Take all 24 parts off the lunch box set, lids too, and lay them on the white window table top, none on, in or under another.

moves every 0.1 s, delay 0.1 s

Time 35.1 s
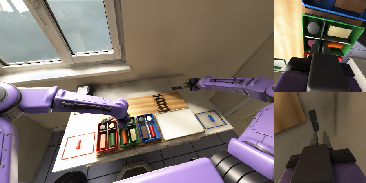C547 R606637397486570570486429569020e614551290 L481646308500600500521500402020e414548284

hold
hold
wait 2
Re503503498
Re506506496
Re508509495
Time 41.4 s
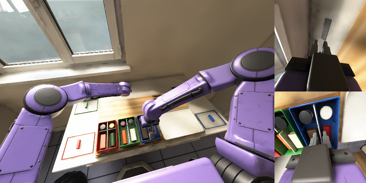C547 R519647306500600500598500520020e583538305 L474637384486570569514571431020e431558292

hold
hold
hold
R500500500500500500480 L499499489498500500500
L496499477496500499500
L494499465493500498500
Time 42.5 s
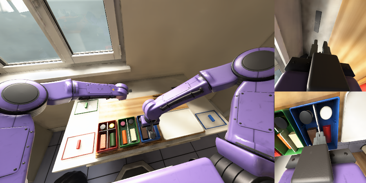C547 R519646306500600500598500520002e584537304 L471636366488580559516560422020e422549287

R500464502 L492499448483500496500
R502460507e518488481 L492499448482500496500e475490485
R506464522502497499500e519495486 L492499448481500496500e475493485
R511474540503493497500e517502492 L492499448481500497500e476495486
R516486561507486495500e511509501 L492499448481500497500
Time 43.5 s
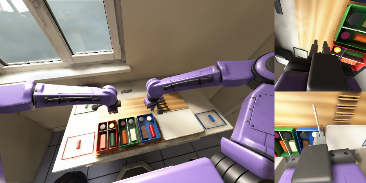C547 R527632339507599515587487548002e593540302 L465635328497598519519519404020e404543275

R526508595521460487500e504526513 L492497449486500498500
R525508596522459486500e505528512 L491497450487500498500
R523507595522459486500e506529511 L492497453490500498500
R523507595522459486500e505531511 L493498459493500499500
R522507594521459487500e503531511 L495500472
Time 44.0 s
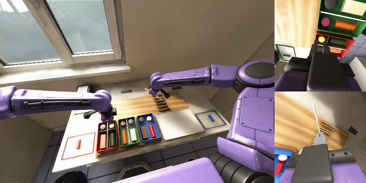C547 R536635374507590544549459577002e594550307 L462634309500600503520503402020e397541269

R522508594520460487500e500533512 L497503484497500500500
R522510593519463488500 L499504493
R521514591518466489500 L500505498
R520521585516471491500
R517527576514476493500
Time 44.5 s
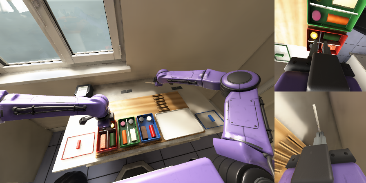C547 R545640412492576564499435576002e590563313 L461635304500600500520500402020e396542268

R513534557510484495500
R509538538
R505536520
R502530509
R500520503
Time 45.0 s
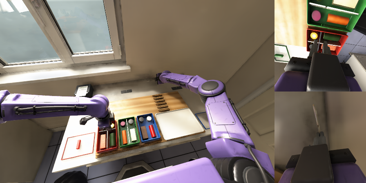C547 R549651427486571569486430570002e581578317 L461635304500600500520500402020e396542268

hold
hold
hold
hold
hold
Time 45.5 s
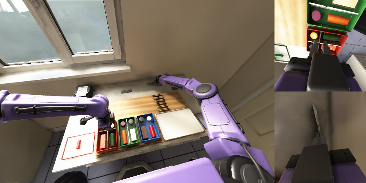C547 R549655428486571569486429569002e580580318 L461635304500600500520500402020e396542268

R500500500500500500518 L499509500500499500500
R500499499 L499518500
R501495495 L499525500
R502490490e515485497 L499526501500499500500
R504480483e523477494 L500523501
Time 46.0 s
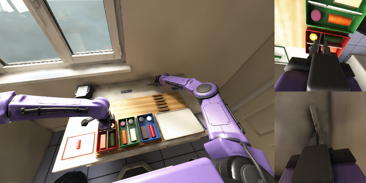C547 R549654427486571569486429569020e581579317 L461641304500600500520500402020e397544270

R504473477 L500519500
R505464474 L500512499
R505461474 L500507499
R504463478
R503470483
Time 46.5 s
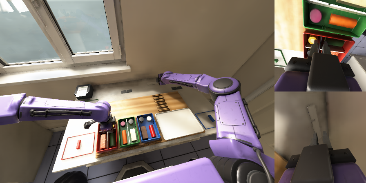C547 R551642419486571569486429569020e592567313 L461646304500600500521500402020e398546273

R501480489
hold
hold
hold
hold
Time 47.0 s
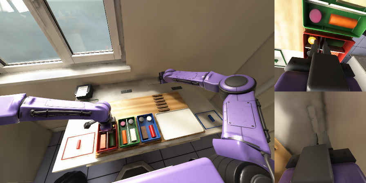C547 R551637416486571569486429569020e595564310 L461646304500600500521500402020e398546272

R498499489499500500540 L500499500500500500480
R495499477497500499540
R490499459494500499540e518490487
R487499445492500498523e522488483
R484499435489500498500e523487481 L500495499
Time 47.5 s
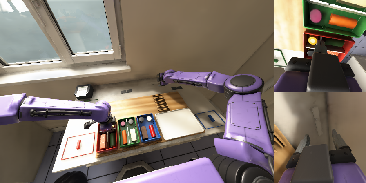C547 R548637404487575565485434573083e599561307 L461646304500600500521500402002e398546272

R483498429487500497500e520485481 L500490499
R483499426485500497500e517485482 L500481500
R483499425483500497500e513485484 L500473500
R483499424482500497500e510485486 L501464502
R483499424481500496500e505485489 L502460507501500500500
